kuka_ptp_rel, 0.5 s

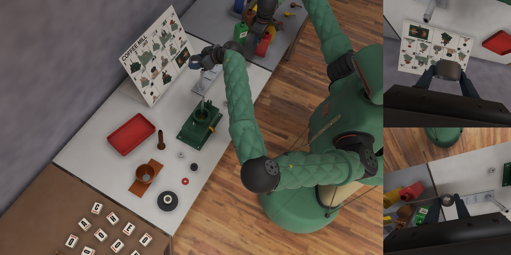R joints 116 67 -84 130 -62 106 -91, 509 -303 241, 0 0 -100, 38 93 0, 34. L joints 121 29 -98 110 75 -65 68, 771 -74 292, 68 -27 -68, 37 93 0, 58. Torso joints 479. Camera 691 897 1384, 4 -51 -86, -99 -15 4

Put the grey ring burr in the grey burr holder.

R: PTP_REL {A1 0.01, A2 -0.12, A3 -0.01, A4 -0.01, A5 0.01, A6 0.00, A7 0.10}
R: GRIP(0.4)
L: PTP_REL {A1 -0.20, A2 -6.60, A3 -0.35, A4 -0.35, A5 -2.24, A6 -1.05, A7 6.79}
L: GRIP(47.5)
